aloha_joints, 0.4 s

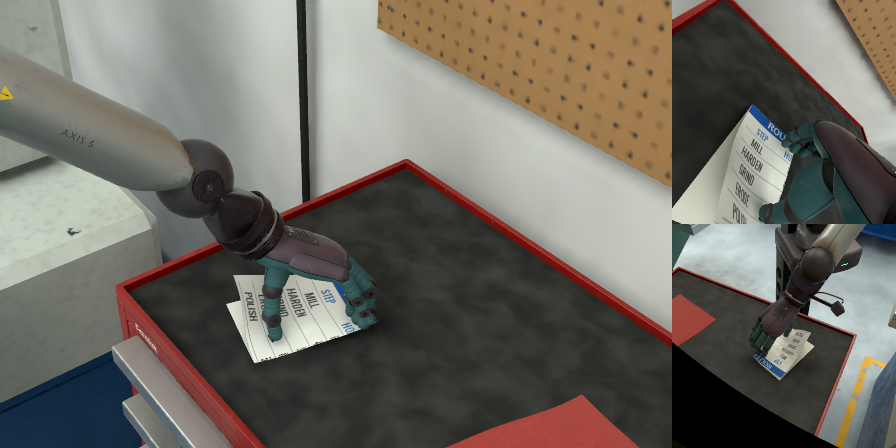R joints -25 41 -63 117 25 15 13, 425 -266 20, -14 -9 -99, 48 -88 1, 78, tips 15 0 124, 21 93 126, 4 93 126, -12 94 122, -28 95 107. Torso joints 719. Camera -317 -375 720, 79 9 -60, 12 -99 1
[-0.429, 0.707, -1.096, 2.049, 0.433, 0.256, 0.226, 0.81, 0.015, 0.000, 0.124, 0.021, 0.093, 0.126, 0.004, 0.093, 0.126, -0.012, 0.094, 0.122, -0.028, 0.095, 0.107, 0.719]

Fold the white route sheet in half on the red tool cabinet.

[-0.450, 0.715, -1.119, 2.055, 0.433, 0.254, 0.239, 0.81, 0.015, 0.001, 0.124, 0.021, 0.093, 0.126, 0.004, 0.093, 0.126, -0.012, 0.094, 0.122, -0.028, 0.095, 0.107, 0.719]
